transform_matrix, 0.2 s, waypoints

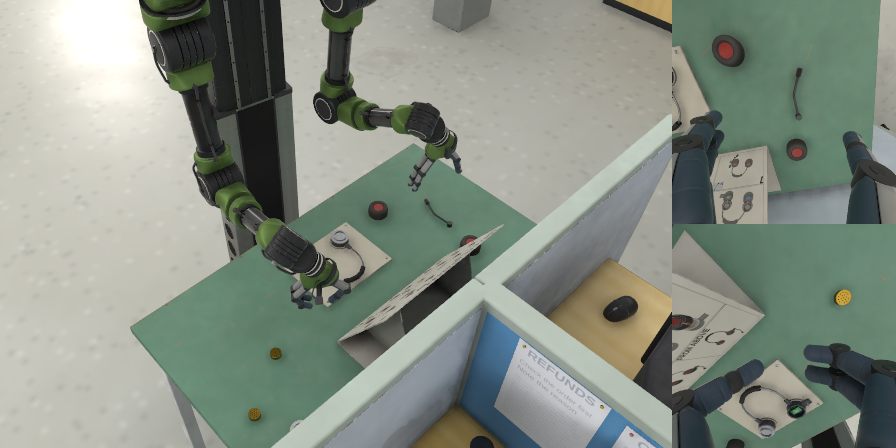R 534 -146 992, -1 1 -100, -45 -90 -1, 38, tips 0 -28 129, 12 27 131, -12 27 130. L 362 344 1032, 0 0 -100, 13 99 0, 126, tips 0 75 145, 12 -74 147, -12 -74 147. Base. Camera 1346 -614 2307, -57 36 -74, 53 85 0
right matrix: 0.895 -0.445 -0.006 0.534 -0.445 -0.895 0.009 -0.146 -0.009 -0.005 -1.000 0.992; gripper: 0.038; thumb: 0.000 -0.028 0.129; index: 0.012 0.027 0.131; middle: -0.012 0.027 0.130
left matrix: -0.992 0.125 0.000 0.362 0.125 0.992 0.000 0.344 0.000 0.000 -1.000 1.032; gripper: 0.126; thumb: 0.000 0.075 0.145; index: 0.012 -0.074 0.147; middle: -0.012 -0.074 0.147
base: 0.000 0.000 0.000

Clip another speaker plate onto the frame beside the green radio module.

right matrix: 0.767 -0.642 0.004 0.600 -0.642 -0.767 0.001 -0.206 0.003 -0.003 -1.000 0.993; thumb: 0.000 -0.028 0.128; middle: -0.012 0.027 0.131
